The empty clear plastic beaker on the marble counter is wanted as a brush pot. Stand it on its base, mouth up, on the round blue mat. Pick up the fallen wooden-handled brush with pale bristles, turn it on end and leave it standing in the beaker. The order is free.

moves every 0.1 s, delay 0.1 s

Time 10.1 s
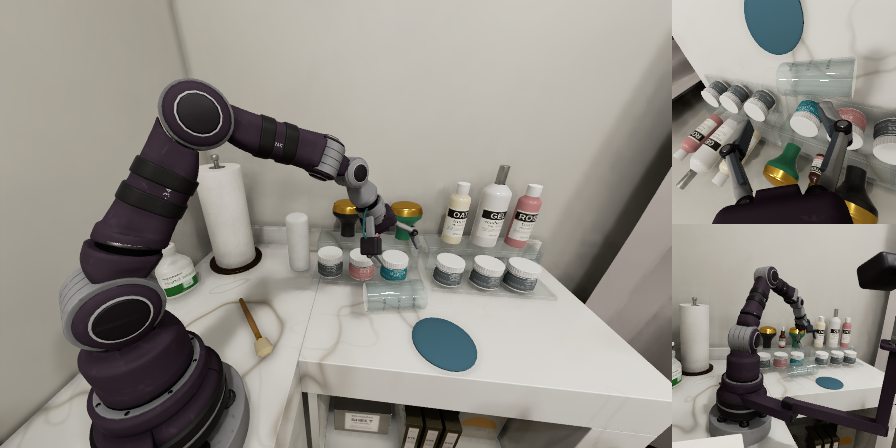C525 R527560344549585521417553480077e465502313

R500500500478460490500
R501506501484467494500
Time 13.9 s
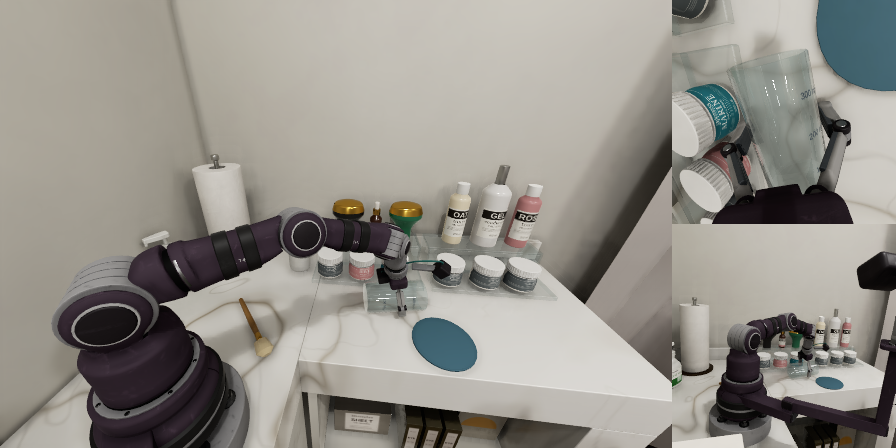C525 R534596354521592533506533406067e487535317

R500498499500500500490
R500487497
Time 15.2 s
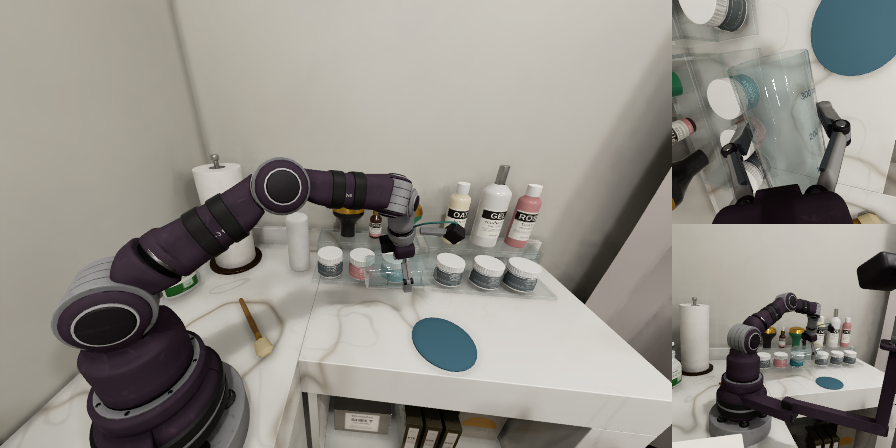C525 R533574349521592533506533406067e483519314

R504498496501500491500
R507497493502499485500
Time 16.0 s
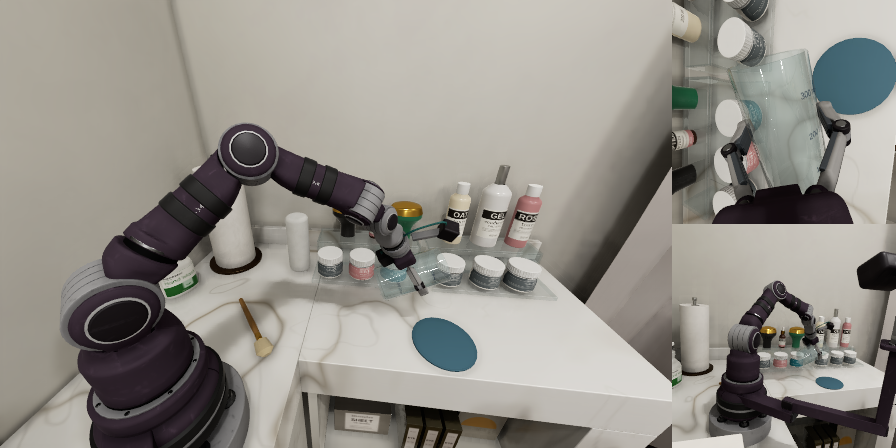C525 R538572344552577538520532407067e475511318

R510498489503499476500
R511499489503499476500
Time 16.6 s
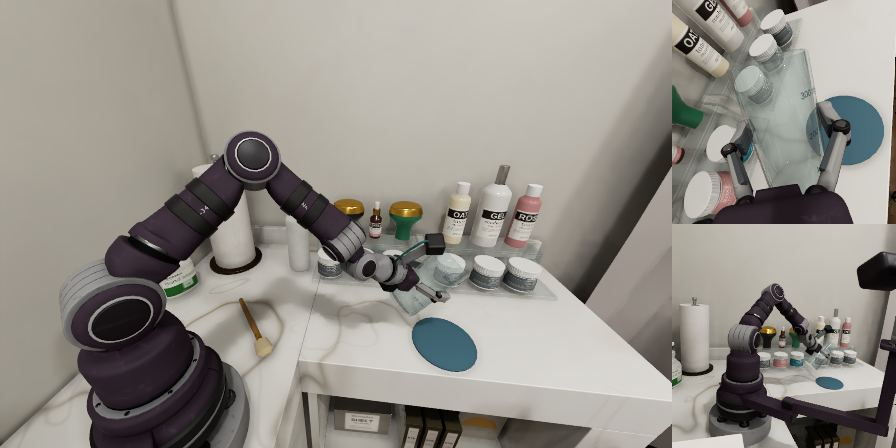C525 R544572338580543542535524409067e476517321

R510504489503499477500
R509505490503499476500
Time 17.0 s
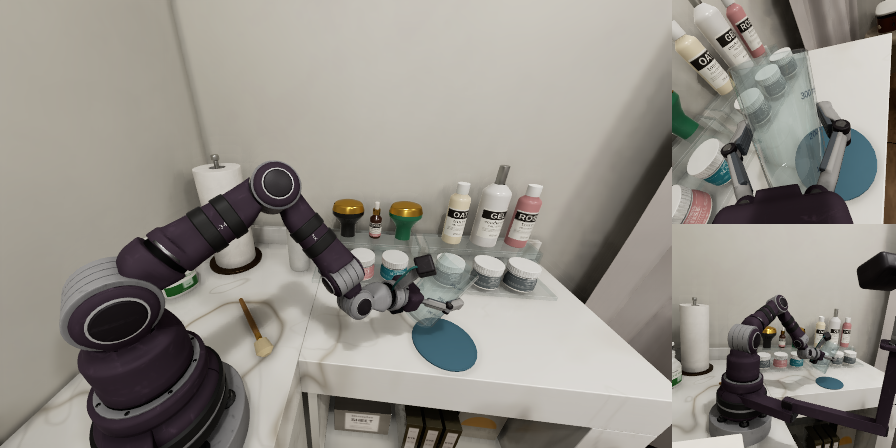C525 R547574334588518544542515411067e482526321

R508507491503499476500
R508508491503499477500
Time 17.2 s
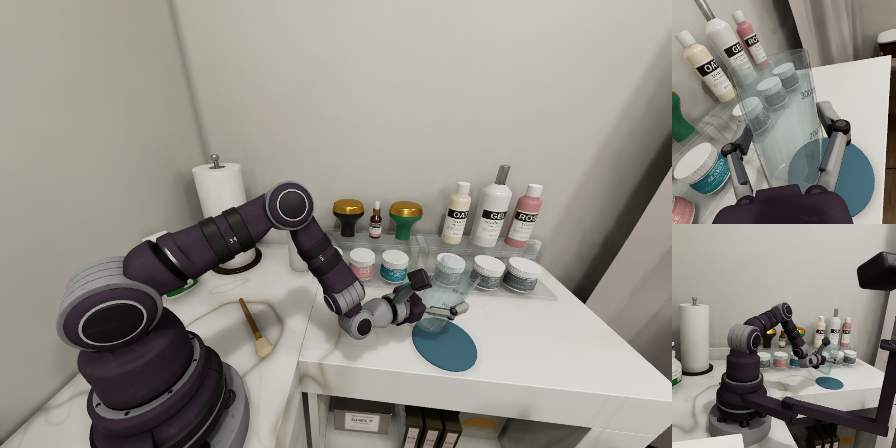C525 R549575333589504545545511411067e486533318

R507510492502499479500
R506515493502499483500
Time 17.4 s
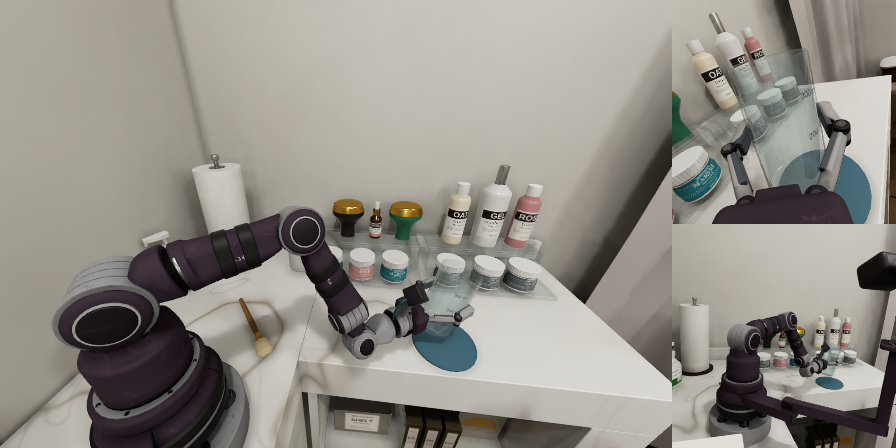C525 R550576332589494546546507412067e488536316

R504520495501499488500
R502522497501500493500
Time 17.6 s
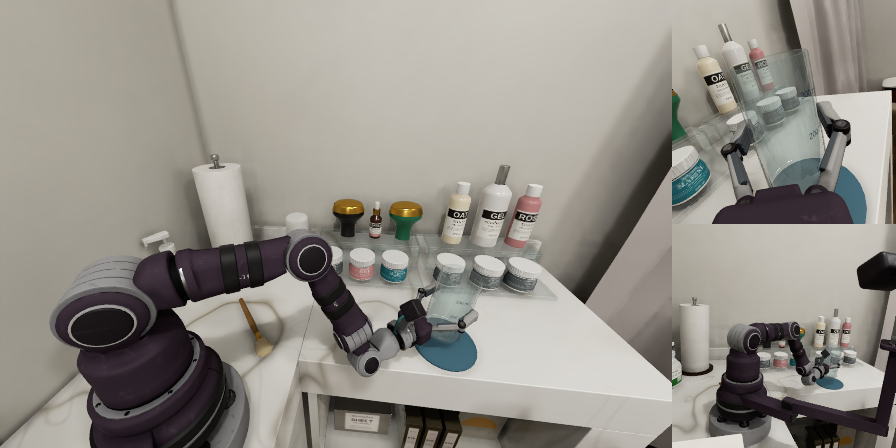C525 R551579330587481546548502412067e490547312

R500519498
R500512499
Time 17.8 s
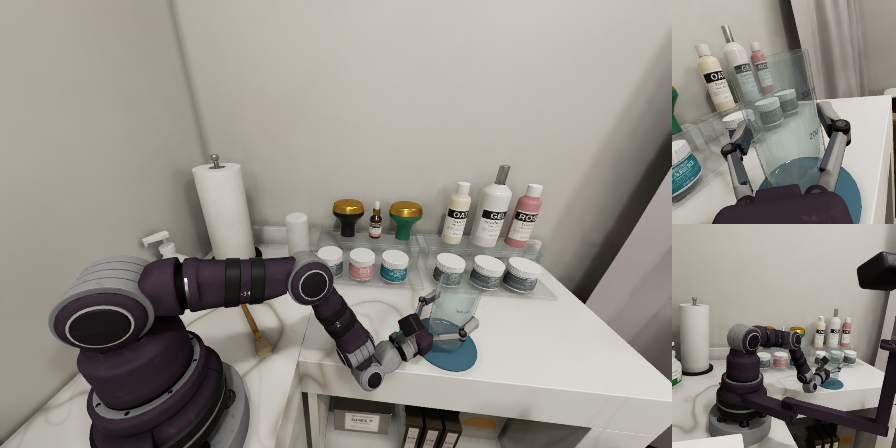C525 R552583330586477546548500412067e489552311

R500506500
hold
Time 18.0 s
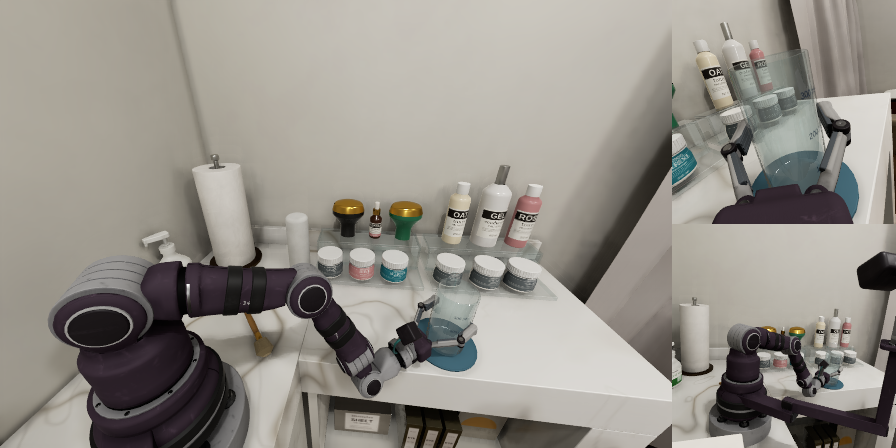C525 R552585330586477546547500412067e489553311

hold
hold
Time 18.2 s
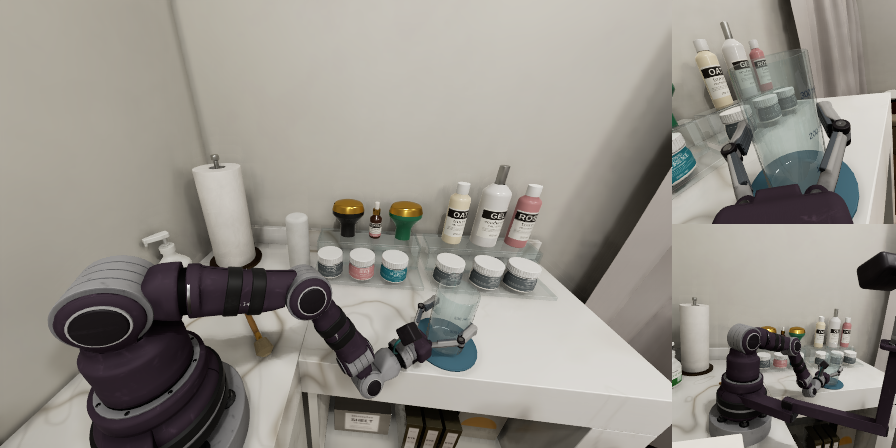C525 R552585330586477546547500412067e489553311

R500500500500500500500
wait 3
R500500500500500500516
hold
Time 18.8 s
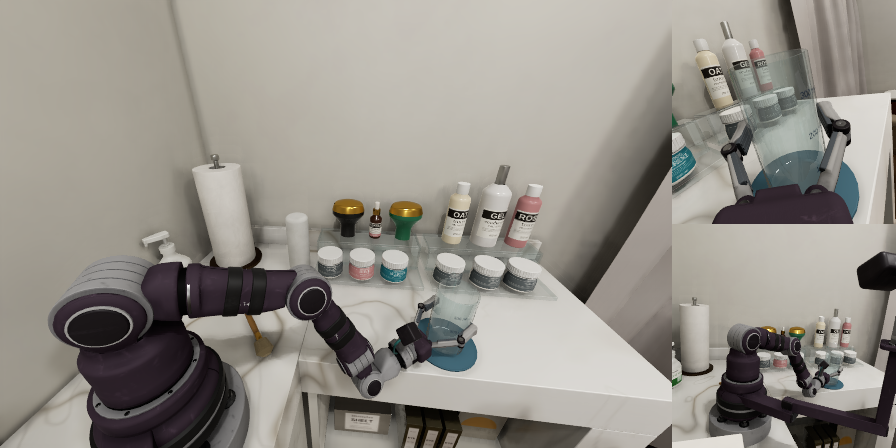C525 R552585330586477546547500412067e489554311

hold
hold
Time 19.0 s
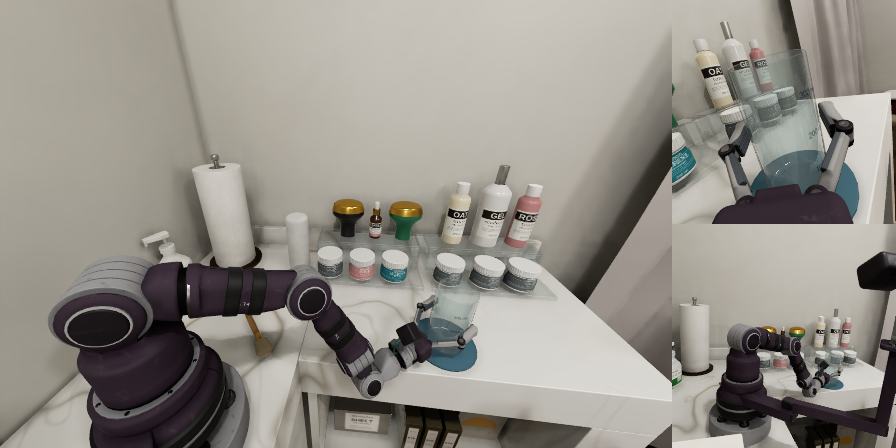C525 R552585330586477546547500412073e489554311

hold
hold
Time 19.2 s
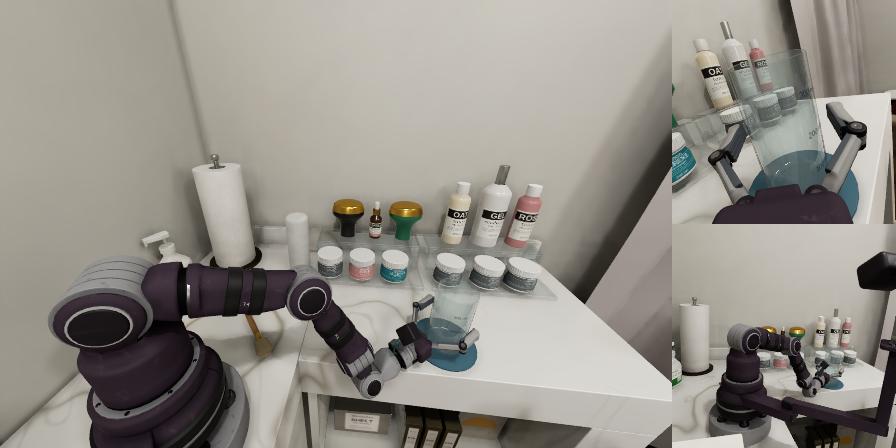C525 R552585330586477546547500412083e489554311

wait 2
R492493495500501503506
R482485490501502505505
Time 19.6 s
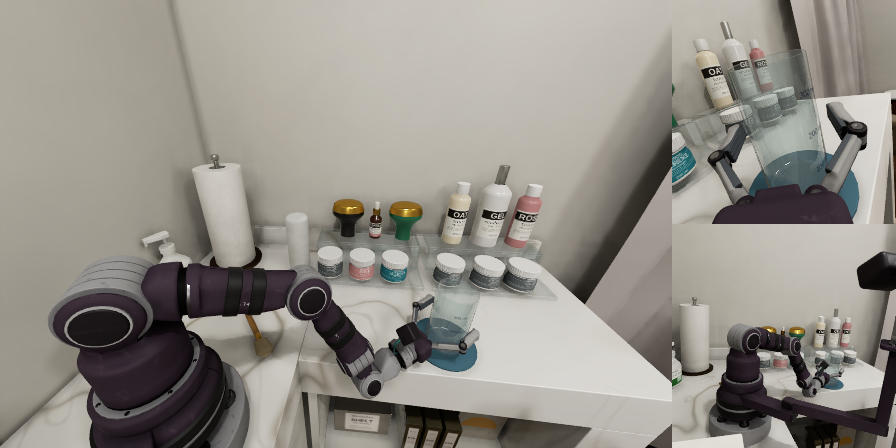C525 R551584329586478546547500412083e489552311

R472476484502504510500
R467472483503505514503e502444499
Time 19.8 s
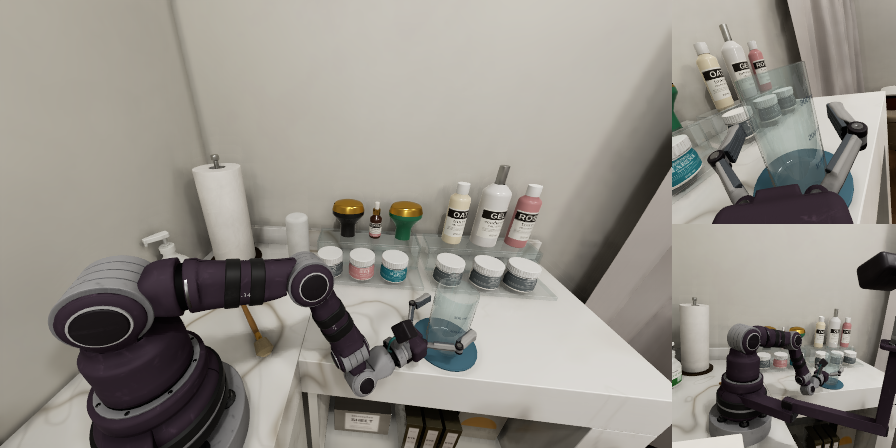C525 R548582328587480545546502411085e490549311

R471476486504506518500
R478484491505506520500
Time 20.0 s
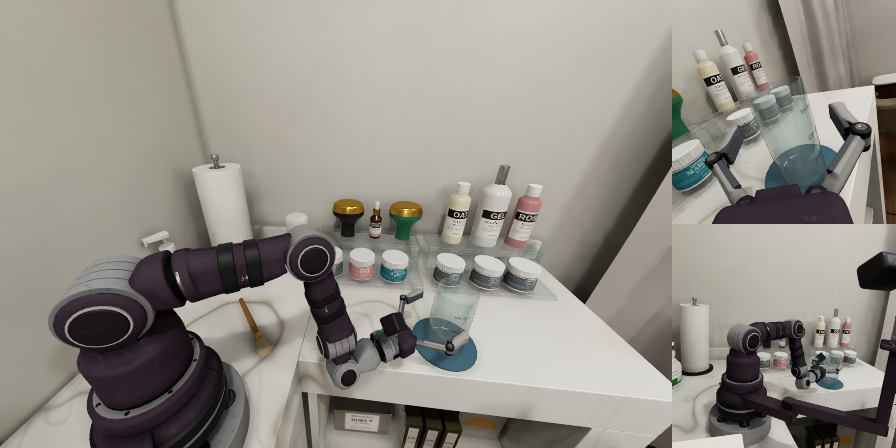C525 R541576324591490540541509409086e490534311

R485491494505506521500
R487494495505506522500
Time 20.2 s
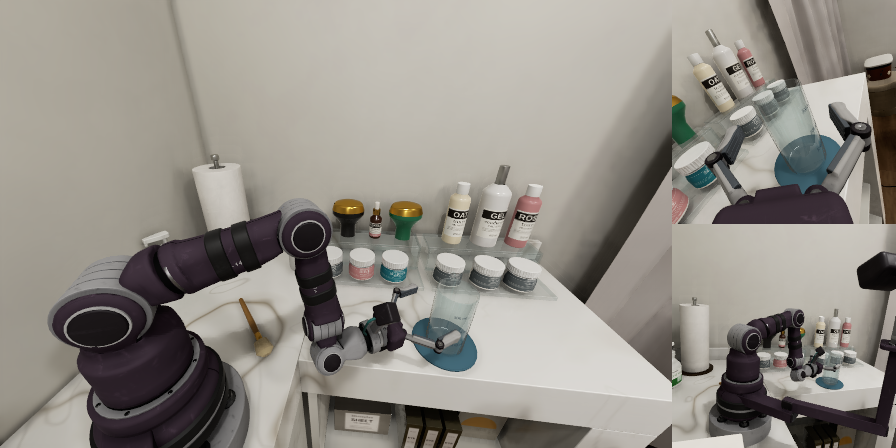C525 R539574323593498537537515408086e489530311

R488495495505507522497
R488495495505507522500
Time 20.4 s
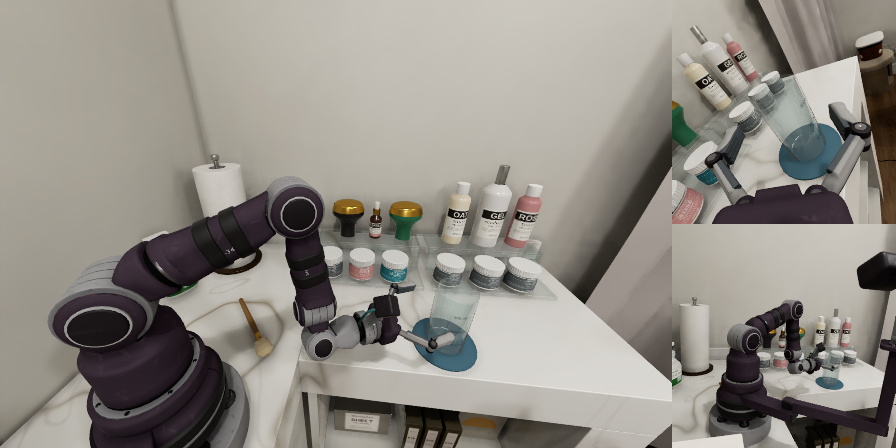C525 R537573322593510534531523408085e487524311

R489495495505507522500e472467511
R489495495505507522500e469468510
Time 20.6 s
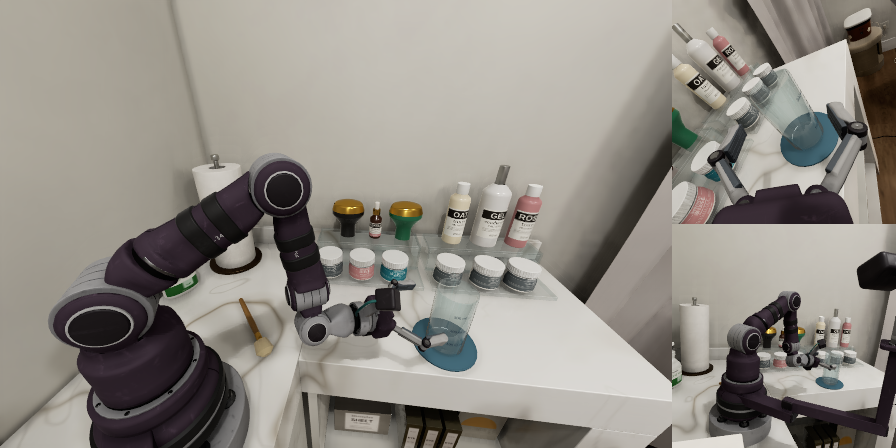C525 R535573321593521531524529407083e484517310

R489495496505507522500e471469500
R488495496505507523496e474471489
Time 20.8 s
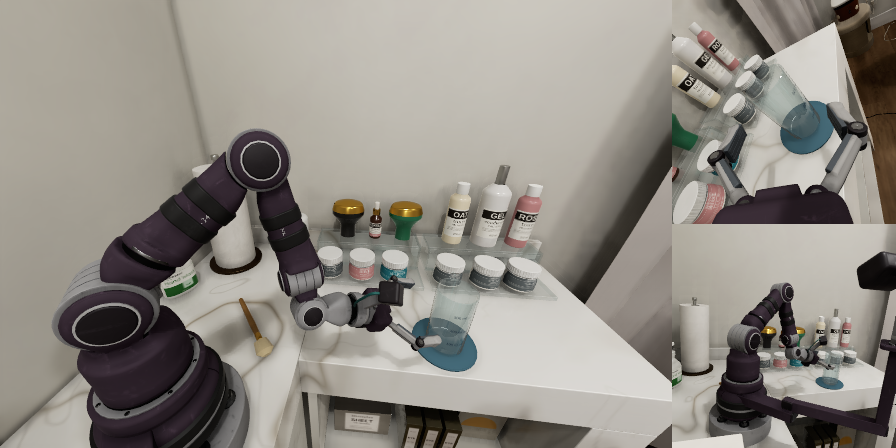C525 R533572320591532527515535407083e479512313

R486496497504506523500
R485496497504506523497
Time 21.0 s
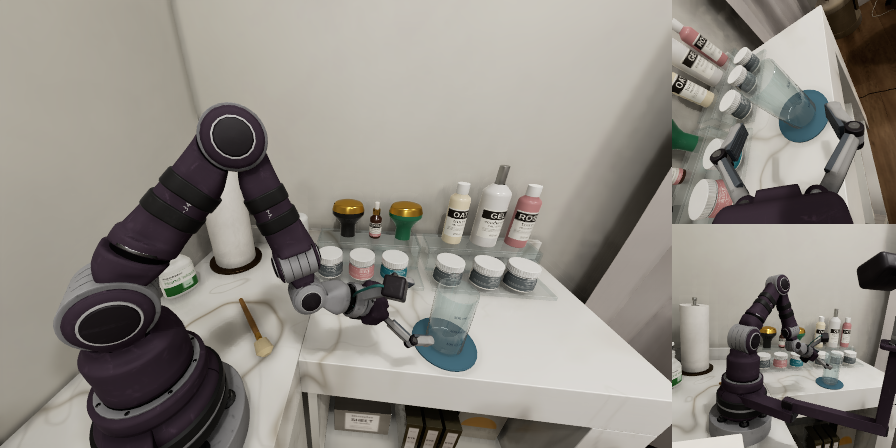C525 R530571319585547524504540408079e472504310

R484497498504507522500
R482499499504508522497
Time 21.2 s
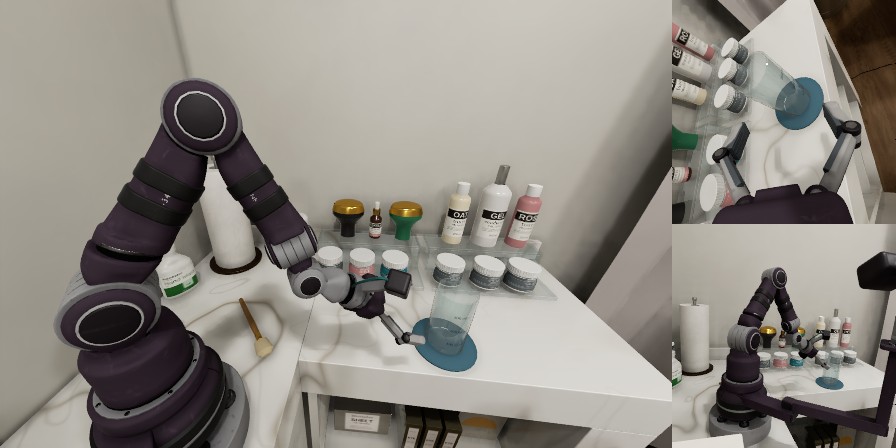C525 R528570319581555523498541409077e470502308

R480500500504508522500
R478501500504508522496
